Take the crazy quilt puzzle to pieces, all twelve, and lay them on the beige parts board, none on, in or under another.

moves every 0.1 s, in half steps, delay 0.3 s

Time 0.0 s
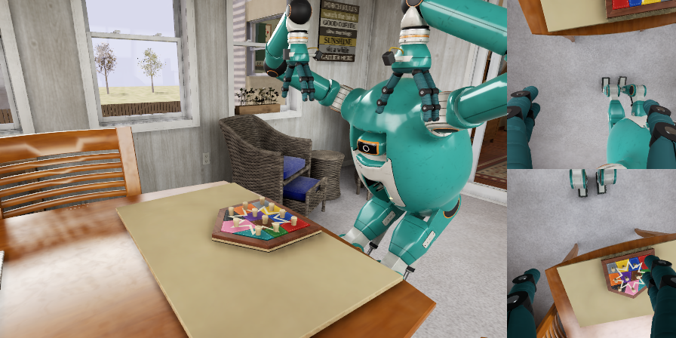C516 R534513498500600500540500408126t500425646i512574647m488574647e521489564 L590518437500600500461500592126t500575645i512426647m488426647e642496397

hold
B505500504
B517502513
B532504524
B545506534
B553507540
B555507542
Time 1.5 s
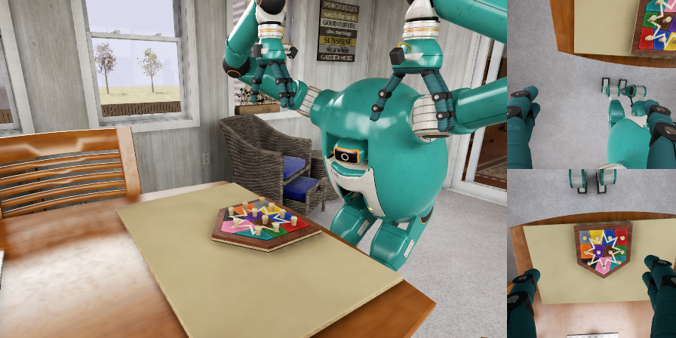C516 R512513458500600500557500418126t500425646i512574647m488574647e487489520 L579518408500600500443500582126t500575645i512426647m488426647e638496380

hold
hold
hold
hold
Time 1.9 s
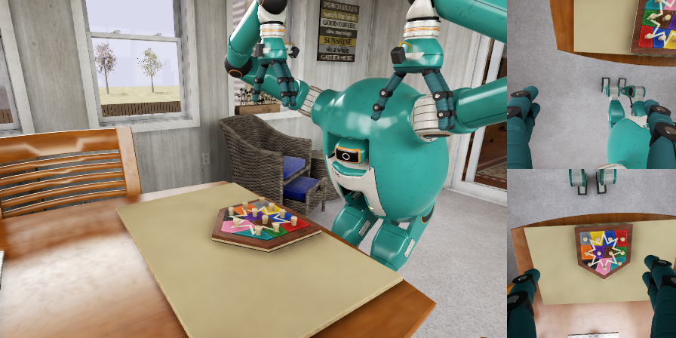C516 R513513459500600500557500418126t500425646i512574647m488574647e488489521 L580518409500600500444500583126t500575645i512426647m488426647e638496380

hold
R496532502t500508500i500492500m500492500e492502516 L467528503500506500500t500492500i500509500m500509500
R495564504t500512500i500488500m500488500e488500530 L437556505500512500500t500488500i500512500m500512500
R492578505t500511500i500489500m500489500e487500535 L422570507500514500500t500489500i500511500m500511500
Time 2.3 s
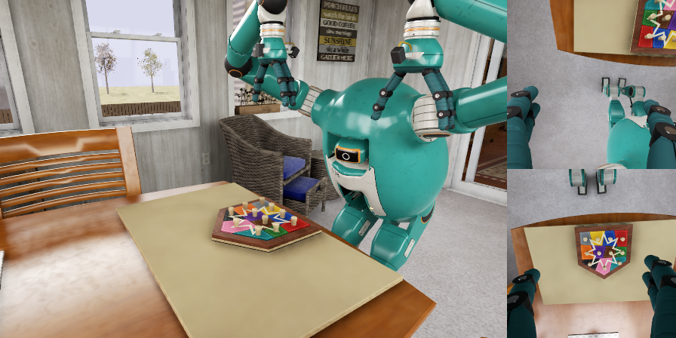C516 R513513459500600500557500418126t500425646i512574647m488574647e487489521 L580518409500600500444500583126t500575645i512426647m488426647e638496380

R492576505t500509499i500490499m500490499e488504530 L423568505500512500500t500491499i500511499m500511499
R492576505t500507500i500489500m500489500e486514522 L423568505500512500500t500493500i500511500m500511500
R492576505t500506500i500489500m500489500e483526515 L423568505500514500500t500494500i500511500m500511500
R492578505t500506500i500488500m500488500e482536510 L423568505499514502500t500494500i500512500m500512500
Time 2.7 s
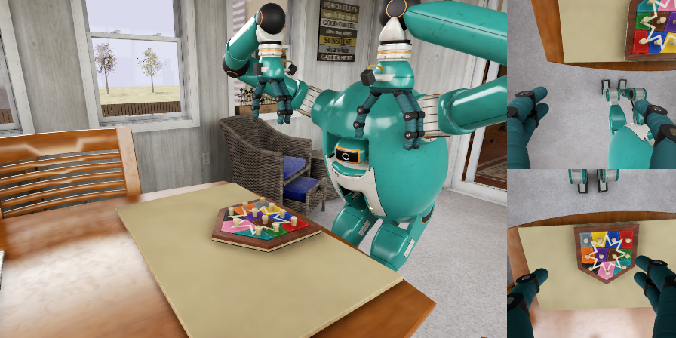C516 R511528460500600500557500418105t500438646i512560647m488560647e485489527 L565531410500600500451500587105t500562646i512440647m488440647e626498377

R492578505500502500500t500507500i500489500m500489500e483538508 L425568506499512502500t500493500i500512500m500512500
R492576505t500507500i500489500m500489500e486534507 L425566506501512503500t500493500i500512500m500512500
R492576505t500508500i500488500m500488500 L425566506501514503500t500492500i500512500m500512500
R494576506t500508500i500488500m500488500 L424566504499514502500t500491500i500512500m500512500
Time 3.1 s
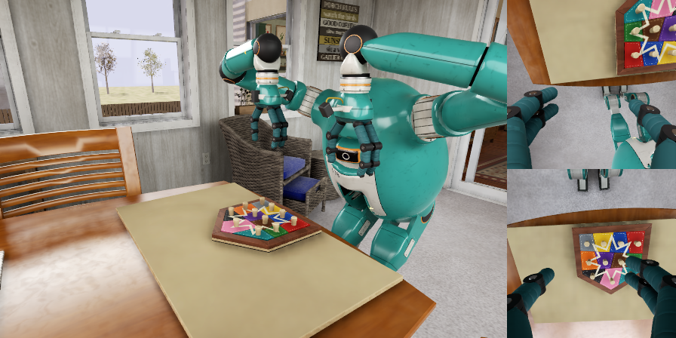C516 R510543461500600500557500418086t500445646i512548647m488548647e482494530 L550544411501600500459501591086t500556646i512452647m488452647e615502376

R494576506t500509500i500488500m500488500 L424568504500514500500t500491500i500512500m500512500
R492576505t500509500i500488500m500488500e486550503 L425568506500512500500t500491500i500512500m500512500
R492572505t500509500i500488500m500488500 L430562505499512502500t500490500i500512500m500512500
R496544502t500512500i500494500m500494500 L457538504t500488500i500505500m500505500
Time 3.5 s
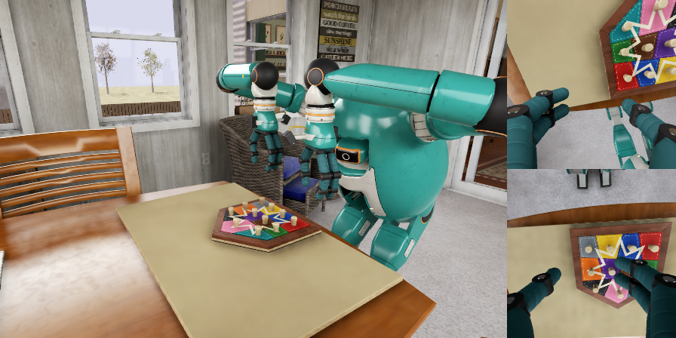C516 R509559462500600500556500417064t500454646i512535647m488535647e479502531 L534558412501600500469500595063t500546646i512466647m488466647e600510377

Rt500512500i500494500m500494500 L485514502t500488500i500505500m500505500
R503500499t500512500 Lt500488500
R502500501t500503499i500496499m500496499 Lt500497499i500504499m500504499
Rt500514495i500488496m500488496 Lt500487495i500512496m500512496
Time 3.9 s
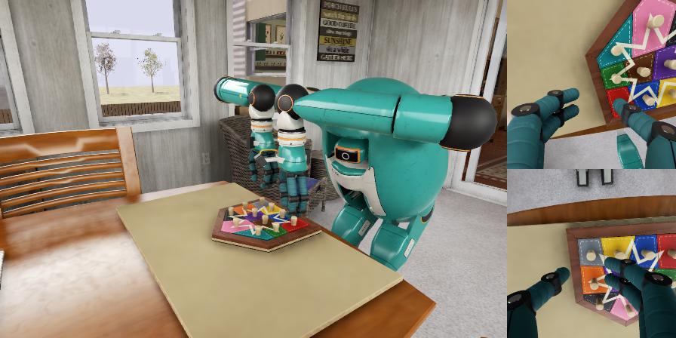C516 R507572462500600500556500417041t500466646i512524647m488524647e477511531 L522569413501600500475500597040t500534646i512477647m488477647e588517380

R499506502t500503499i500498499m500498499 Lt500497499i500502499m500502499
R500536504501502498500t500514496i500491497m500491497 Lt500486496i500508497m500508497
R501568510t500498502i500506502m500506502 Lt500502502i500494502m500494502
R500566507t500503500i500499500m500499500 Lt500498500i500500501m500500501
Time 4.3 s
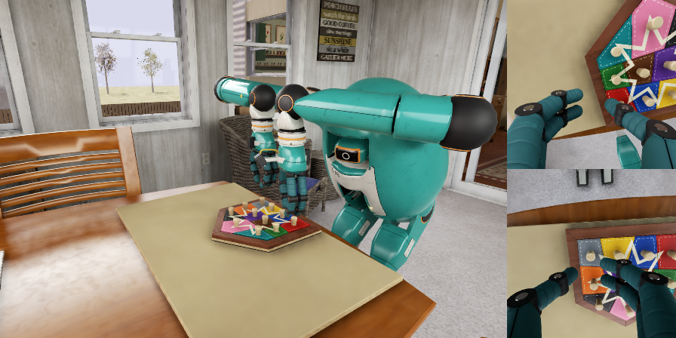C516 R507572462500600500556500417021t500478644i512516645m488516645e477511531 L522569413500600500475500597021t500522644i512484645m488484645e588517380

R501544503t500495503i500506502m500506502 Lt500505502i500494502m500494502
R500520500i500504501m500504501 Lt500502502
R500506500
Lt500501501
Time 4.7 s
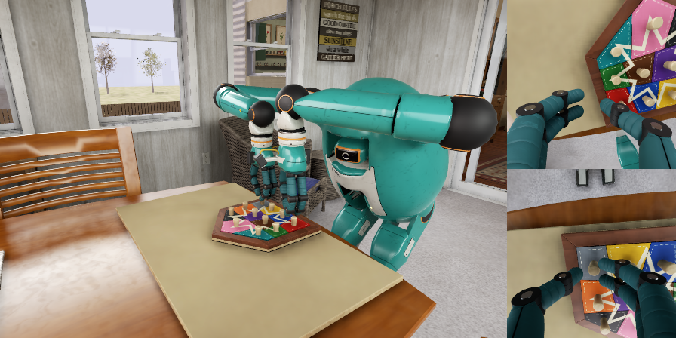C516 R507583464501600500556500417018t500481644i512517645m488517645e476517532 L522569413500600500475500597019t500519644i512483646m488483646e588517380

hold
Rt500505500i500496500m500496500
Rt500506500
Ri500496500m500496500
Rt500506500i500496500m500496500
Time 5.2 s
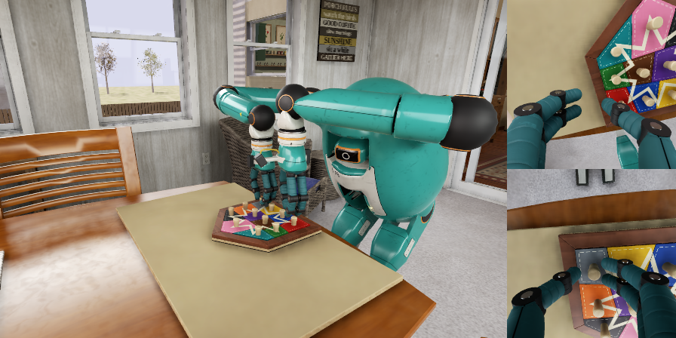C516 R508585464501600500556500417025t500478646i512520646m488520646e476518532 L522569413500600500475500597024t500522646i512480646m488480646e588517380

Rt500506500i500496500m500496500
Rt500506500i500496500m500496500
Rt500506500i500495500m500495500
Rt500501499i500495500m500498500
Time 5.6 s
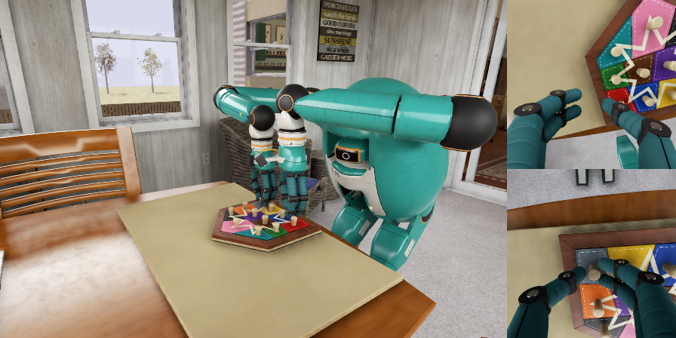C516 R508585464501600500556500417011t500486646i512515646m488515646e476518532 L522569413500600500475500597024t500522646i512480646m488480646e588517380

Rt500503498i500499499
Rt500505497i500498498m500498498
Ri500499499m500498499
R500498500i500497499m500497499 L496502507500502500500
R500494500t500505499 L491502513
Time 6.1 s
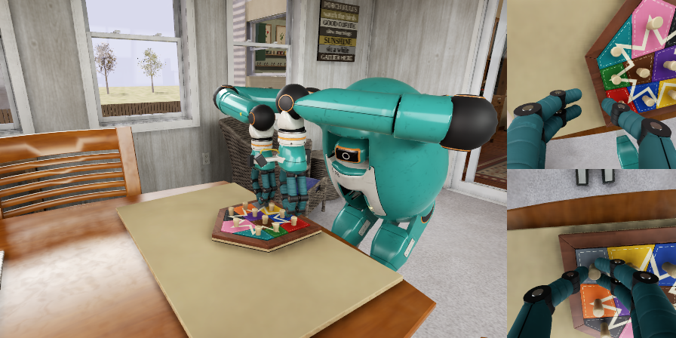C516 R508585464501600500556500417007t500488646i512512647m488513647e476518532 L522569413500600500475500597024t500522646i512480646m488480646e588517380

R500476500 L490502515
R502456501e502470504 L490504515
R500438504e503462507 L489504517
R494436510e501460513 L489504517
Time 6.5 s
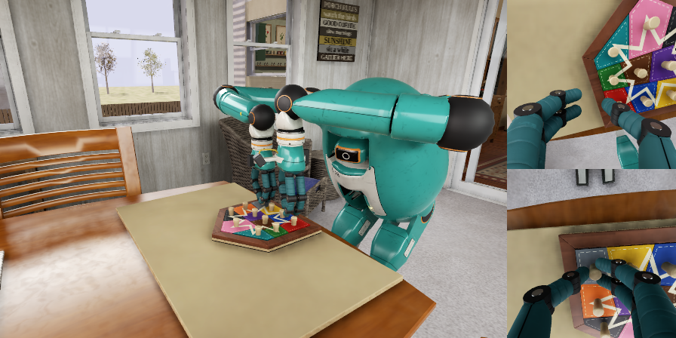C516 R508584464501600500556500417006t500490645i512513646m488513647e476517532 L520569415500600500476500597024t500522646i512480646m488480646e586517381

R482460531e496478536 L492504516e486498507
R472484551 L490500515
R466506561502498501500 L489502517
R465518563 L489508517
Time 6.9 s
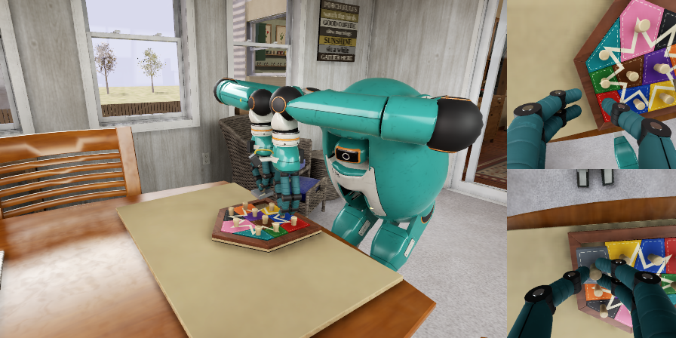C516 R507573465501600500556500417006t500490646i512513646m488514647e476511534 L519571418500600500476500597024t500522646i512480646m488480646e583518382

R464526560 L490504515
R468532558 L491504513
R480522535 L494502510
R492508512
